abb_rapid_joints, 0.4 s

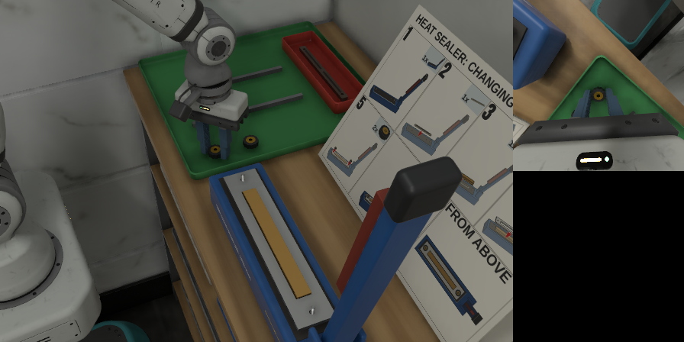R joints -4 10 129 0 41 -36, 437 25 21, 0 0 -100, -64 77 0, 28. Torso joints 380. Base. Camera 157 -687 717, 32 63 -70, 89 -46 -1
MoveAbsJ [-3.8,9.8,129.0,-0.2,41.3,-35.7], vmax, fine, tool0;
g_MoveTo 27.5;
Set_torso [380.0];
Set_base [0.0,0.0,0.0];

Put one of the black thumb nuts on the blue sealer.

MoveAbsJ [-3.8,9.3,128.7,-0.2,42.1,-35.7], vmax, fine, tool0;
g_MoveTo 0.3;
Set_base [0.1,0.0,0.0];
